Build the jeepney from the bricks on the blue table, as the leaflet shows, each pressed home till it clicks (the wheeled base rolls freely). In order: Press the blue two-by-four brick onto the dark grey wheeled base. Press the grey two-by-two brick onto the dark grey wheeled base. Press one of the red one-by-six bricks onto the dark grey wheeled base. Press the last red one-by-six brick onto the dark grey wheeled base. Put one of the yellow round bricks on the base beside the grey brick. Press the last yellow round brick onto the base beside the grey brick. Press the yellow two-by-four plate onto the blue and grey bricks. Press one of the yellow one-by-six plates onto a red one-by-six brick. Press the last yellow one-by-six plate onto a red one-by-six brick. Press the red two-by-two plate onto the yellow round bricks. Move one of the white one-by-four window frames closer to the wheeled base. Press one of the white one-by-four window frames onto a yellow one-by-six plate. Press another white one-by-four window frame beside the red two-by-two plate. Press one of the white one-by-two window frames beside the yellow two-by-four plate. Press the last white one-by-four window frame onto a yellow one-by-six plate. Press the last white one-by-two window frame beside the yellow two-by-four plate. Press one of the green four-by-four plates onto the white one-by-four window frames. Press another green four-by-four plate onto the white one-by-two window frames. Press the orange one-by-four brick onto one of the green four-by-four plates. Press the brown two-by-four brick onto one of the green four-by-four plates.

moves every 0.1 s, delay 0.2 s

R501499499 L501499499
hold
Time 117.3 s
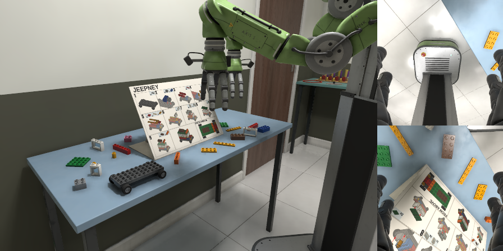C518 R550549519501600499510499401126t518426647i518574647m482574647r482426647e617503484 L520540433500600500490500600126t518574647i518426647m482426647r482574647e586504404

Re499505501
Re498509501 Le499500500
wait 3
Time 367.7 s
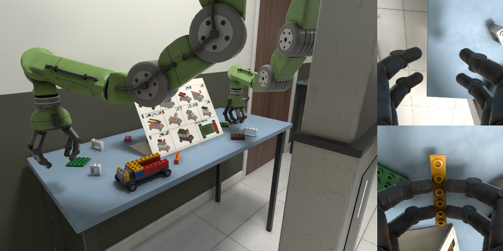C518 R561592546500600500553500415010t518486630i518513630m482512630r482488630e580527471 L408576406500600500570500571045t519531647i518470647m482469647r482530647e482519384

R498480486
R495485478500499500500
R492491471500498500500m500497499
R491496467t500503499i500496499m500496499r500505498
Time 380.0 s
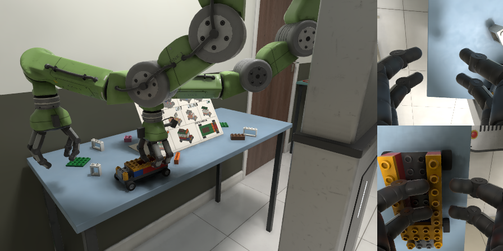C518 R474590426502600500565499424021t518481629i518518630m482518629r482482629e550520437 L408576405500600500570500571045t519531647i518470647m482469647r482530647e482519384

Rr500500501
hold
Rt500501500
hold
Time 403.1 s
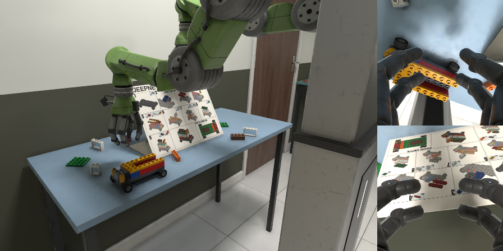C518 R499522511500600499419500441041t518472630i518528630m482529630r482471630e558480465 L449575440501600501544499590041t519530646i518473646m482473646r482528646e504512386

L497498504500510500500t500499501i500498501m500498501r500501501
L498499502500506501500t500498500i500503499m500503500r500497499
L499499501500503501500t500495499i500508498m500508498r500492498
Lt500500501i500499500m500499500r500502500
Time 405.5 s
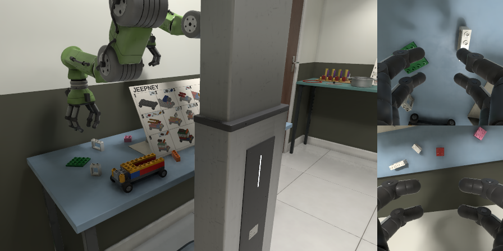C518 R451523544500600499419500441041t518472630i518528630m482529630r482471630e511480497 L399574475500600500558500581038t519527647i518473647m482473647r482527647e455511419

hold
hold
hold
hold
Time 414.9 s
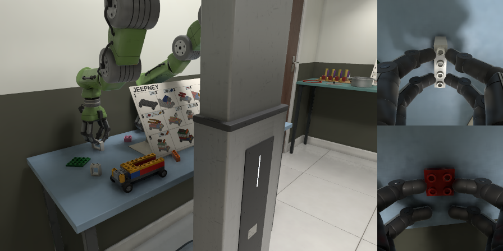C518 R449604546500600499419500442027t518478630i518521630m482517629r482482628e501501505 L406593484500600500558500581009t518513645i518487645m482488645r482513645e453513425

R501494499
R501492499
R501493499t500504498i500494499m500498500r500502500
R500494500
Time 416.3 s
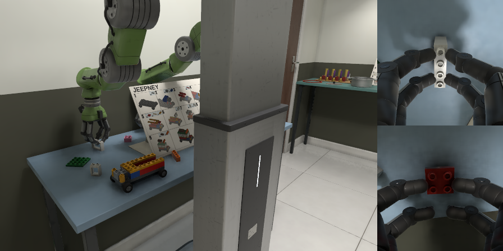C518 R450599546500600499419499442025t518480630i518521631m482514629r482485628e504502503 L406593484500600500558500581009t518513645i518487645m482488645r482513645e453513425

R500487500 L501487500
R501485499 L501485499
R501484499 L500483499
R501483499 L500482499
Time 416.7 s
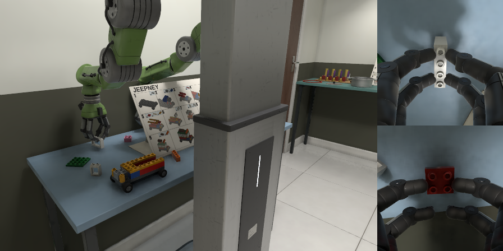C518 R450595546500600499419499442025t518480630i518521631m482514629r482485628e505502501 L406589484500600500558500581009t518513645i518487645m482488645r482513645e453512424

R501482499 L499481498
R501480500 L498481496
R501478499 L495481492500501500500
R501476499 L491481488
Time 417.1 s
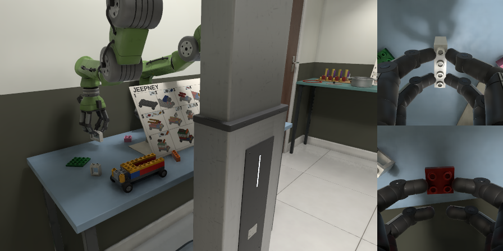C518 R450588546500600499419499442025t518480630i518521631m482514629r482485628e507502500 L406581484500600500558500581009t518513645i518487645m482488645r482513645e454511423

R501473499e503499498 L488484482499501500500
R501472499 L485487478499501500500
R501472499 L483490475500502500500
R501472499 L481491475
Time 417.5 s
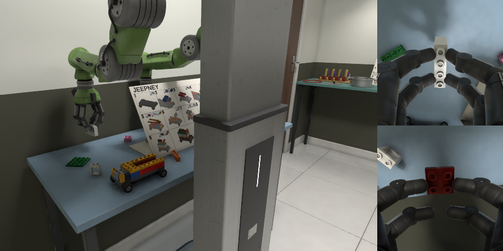C518 R450577546499600500419499442025t518480630i518521631m482514629r482485628e510501498 L401574478500600500559500581009t518513645i518487645m482488645r482513645e454510421

R501472498 L481492474499502500500
R501473498t500504499i500493497 L482491474
R501472499 L482492474499501500500
R502472499 L481491475500501500500
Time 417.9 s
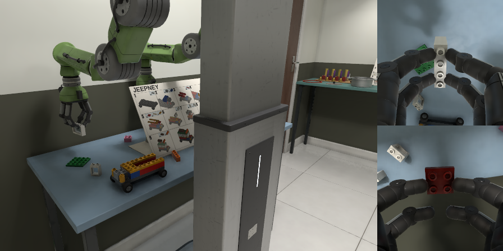C518 R450566545500600500419499442025t518480630i518521631m482514629r482485628e511498497 L393570468500600500561500579009t518513645i518487645m482488645r482513645e453510418

R501472499 L482491475500502500500
R501472498 L482491475
R501471498 L483492475499502500500
R502471498 L482491474
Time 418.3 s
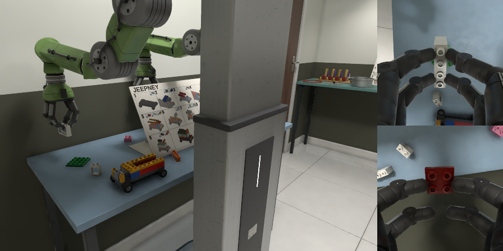C518 R450554545499600500419499442025t518480631i518521631m482514629r482485628e511495497 L385567457500600501563499578009t518513645i518487645m482488645r482513645e450508416

R502472499 L482491474500502501500
R502472499 L482492474
R502472499t500503499i500496499m500498500r500502500 L482492474499501500500
R501472499 L482492475499501500500
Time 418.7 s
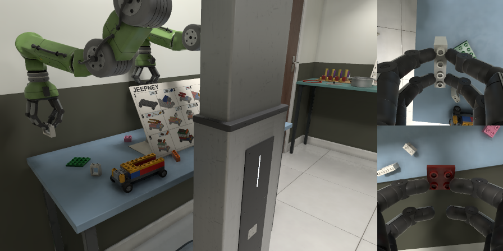C518 R450542545500600500419499442016t518483630i518515629m482514629r482485628e511490497 L377564446500600501565499576009t518513645i518487645m482488645r482513645e447507415

R501474499t500499501i500502502m500501502r500498502 L484492476500502500500
R501474499t500501500i500499500m500498500r500501500 L485492478
R502479499t500500501i500502502m500502501r500498502 L487492481499501501500
R501483499m500501501 L490494484499501501500
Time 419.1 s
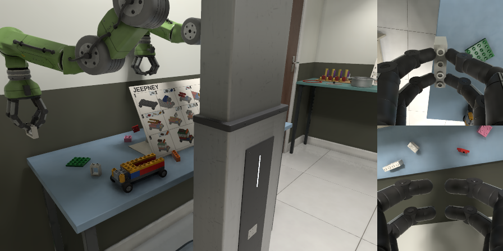C518 R450529544500600499419499442014t518484630i518514629m482514630r482486629e510484497 L368560435501600501567499575009t518513645i518487645m482488645r482513645e442505413

R501488499t500500501 L493495489
R502492500 L496497493
R502496500 L499498497
hold
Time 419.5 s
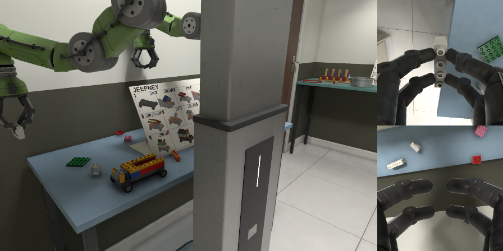C518 R450524544500600499419500442014t518485630i518515630m482515631r482485630e509481498 L365559430500600500567500574009t518513645i518487645m482488645r482513645e440503413

hold
hold
hold
hold
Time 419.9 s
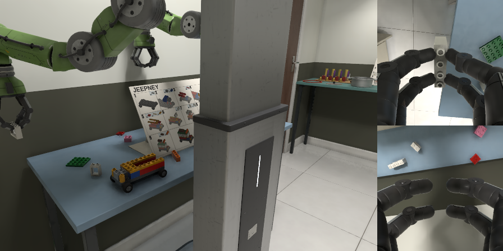C518 R451524544500600499419500442014t518485631i518515630m482515631r482485630e509480498 L364558430500600500567500574009t518513645i518487645m482488645r482513645e440503413

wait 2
Rt500498502i500502502m500503502r500498502
Rt500486511i500514511m500515511r500486511
Rt500466518i500536518m500536518r500464518
Rt500452514i500549514m500548514r500451514
Rt500460505i500545505m500544505r500456505
Rt500477500i500527499
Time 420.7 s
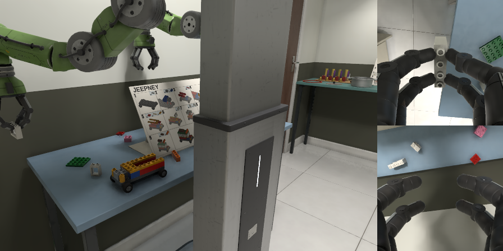C518 R451524544500600499419500442076t518454648i518546648m482546648r482454648e509481498 L364558430500600500567500574009t518513645i518487645m482488645r482513645e440503413

Rt500490499i500512498m500513498r500487498
Rt500495499i500505499m500505499
Rt500496499 Lt500482491i500528484m500529483r500471484
Rt500496499
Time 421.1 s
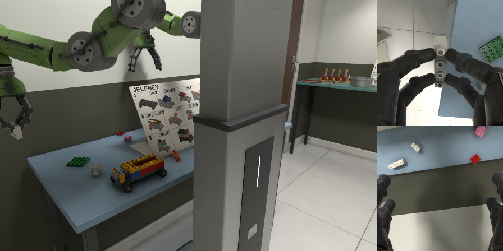C518 R451524544500600499419500442126t518429648i518573647m482573647r482426647e509481498 L364558430500600500567500574009t518513645i518487645m482488645r482513645e440503413

R501502499t500500499i500498500m500498500r500503500
R499505498
R496510495501500501500t500505500i500495500m500495500r500505500
R492516493502500502500t500505500i500495500m500496500r500504500
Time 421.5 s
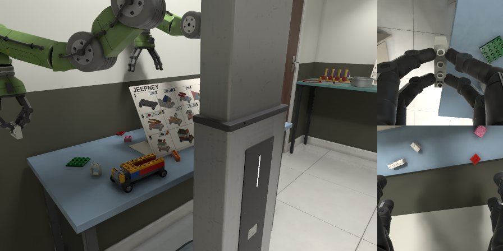C518 R450525544500600499419500442126t518428646i518572647m482572647r482428647e509481498 L364558430500600500567500574009t518513645i518487645m482488645r482513645e440503413

R489522490502500502500t500510500i500491500m500491500r500509500
R487526489502500502500t500510500i500489500m500489500r500511500e497520495 Le499499500
R486527489503500503500t500509500i500489500m500489500r500511500
R486528489503500503500t500506500i500489500m500490500r500511500
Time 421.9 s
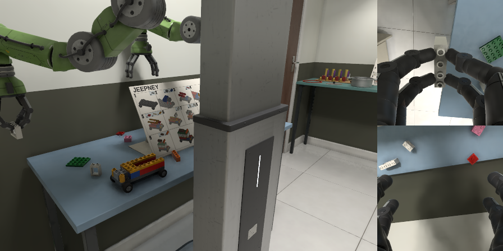C518 R445534540498600502419499442109t518438647i518563647m482563647r482438647e509487496 L364558430500600500567500574009t518513645i518487645m482488645r482513645e440503413

R486527489502500503500t500505500i500489500m500489500r500511500
R486527488502500503500t500505500i500489500m500489500r500511500
R485527488503500503500t500506500i500489500m500489500r500511500
R486528488503499503500t500508500i500489500m500489500r500511500
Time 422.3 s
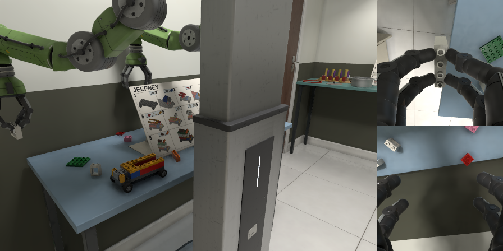C518 R439546536495600505419499442088t518445647i518550647m482550647r482451647e508494493 L364558430500600500567500574009t518513645i518487645m482488645r482513645e440503413

R486528488502500503500t500509500i500489500m500489500r500511500
R485528488502500503500t500509500i500488500m500489500r500512500
R486528489502500503500t500509500i500488500m500488500r500512500
R488527490502500503500t500508500i500488500m500488500r500512500
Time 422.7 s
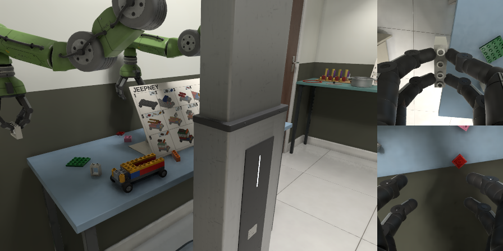C518 R432558531492599508419498442066t518455647i518537647m482537647r482463647e506498491 L364558430500600500567500574009t518513645i518487645m482488645r482513645e440503413

R490526492502500502500t500511500i500487500m500487500r500513500
R491525493502500502500t500512500i500487500m500487500r500513500
R492524494t500512500i500488500m500487500r500512500
R494522494501500502500t500513500i500494500m500494500r500506500
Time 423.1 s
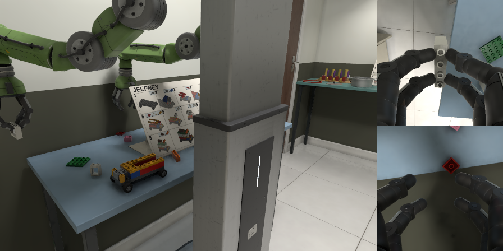C518 R426569528490599511419498442039t518468647i518522647m482523647r482478647e503500490 L364558430500600500567500574009t518513645i518487645m482488645r482513645e440503413

R496520496t500513499i500494499m500493499r500506499
R498520497t500512500
R498518498t500502499i500492498m500492498r500508498
R499518498t500501500i500498500m500498500r500502500
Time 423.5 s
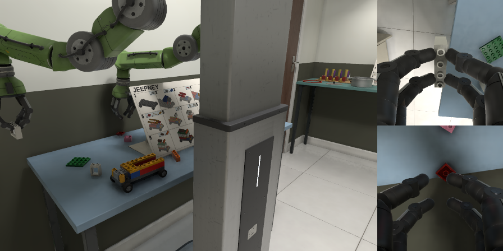C518 R424580526488599512419498442013t518485647i518514646m482514647r482486646e501502489 L364558430500600500567500574009t518513645i518487645m482488645r482513645e440503413

R499517498t500501500
R498517499t500506499i500497499m500497499r500503499
R498516499t500501500i500501500m500501500r500499500
R499515498t501500500i500499500m500499500r500501500
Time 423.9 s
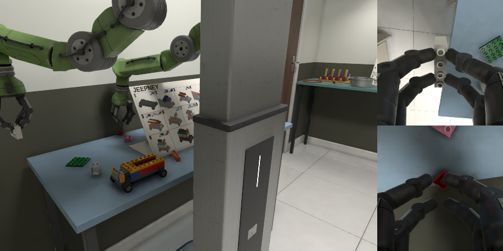C518 R422587525488599512419497442010t518486646i518511646m482511646r482489646e498502490 L364558430500600500567500574009t518513645i518487645m482488645r482513645e440503413

R500512498t500502499i500495498m500495498r500505498
R500507499t500501501i500501501m500501501r500499501
R501503499t500501500i500499500m500498500r500502500
R501501500t500504499i500495498m500495498r500505498
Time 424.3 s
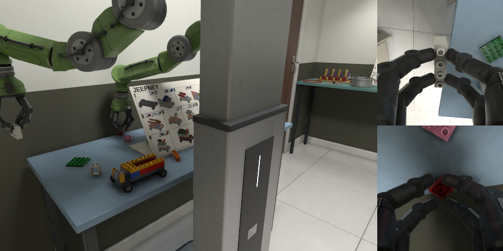C518 R422592525488599512419497442004t519488646i518508645m482508645r482492645e496502491 L364559430500600500567500574009t518513645i518487645m482488645r482513645e440503413

Rt500501500i500501500m500501500r500499500
Ri500503501m500503501r500497501
hold
Rr500497501
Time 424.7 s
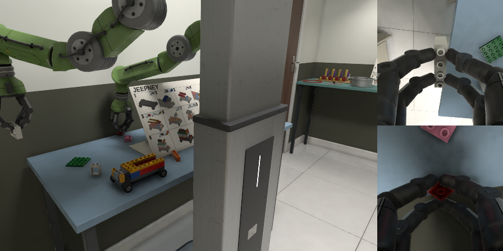C518 R422593525488599512419497442004t519489646i518509645m482509646r482491646e496502491 L364558430500600500567500574009t518513645i518487645m482488645r482513645e440503413

R501500500
R501501500t500499500i500501500m500501500
R501503500r500499500
R501504500t500499500i500501500m500502500r500499500
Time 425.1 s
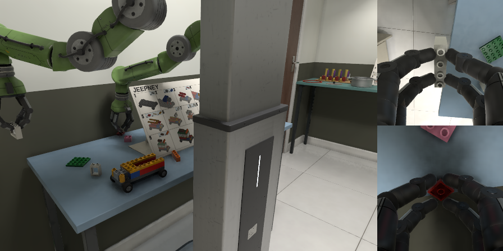C518 R421593525488599512419497442007t519489646i518511646m482511647r482489647e495502491 L364558430500600500567500574009t518513645i518487645m482488645r482513645e440503413

R501505500i500501500
R500505501t500499500i500501500r500499500
R500505501i500501500m500501500r500499500
R500505501
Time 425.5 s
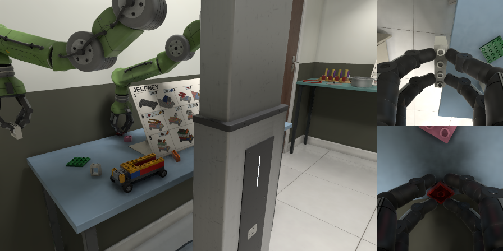C518 R421595525488599512419497441009t519488646i518512646m482513647r482488647e494501492 L364558430500600500567500574009t518513645i518487645m482488645r482513645e440503413

R501504500
R502503500
R501501500
R502502499
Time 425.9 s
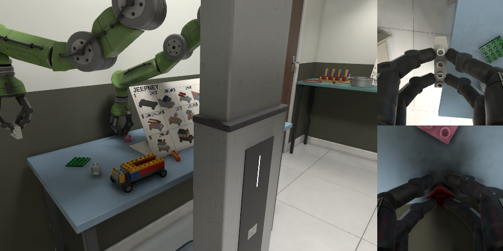C518 R421597525488599512419497442010t519487646i518513646m482513647r482487647e492501492 L364559430500600500567500574009t518513645i518487645m482488645r482513645e440503413

hold
R502501500
R501501500
hold
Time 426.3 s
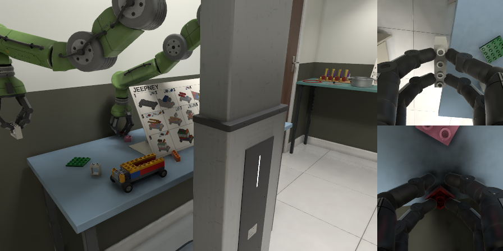C518 R421598525488599512419497442010t519487646i518513646m482513646r482487646e492501492 L364558430500600500567500574009t518513645i518487645m482488645r482513645e440503413

hold
Rr500499500
Rm500502501 L501499500
Rr500498501
hold
R502501500
Rm500503501
R503502500
R505502500r500497501
R507501501499500499500m500503502
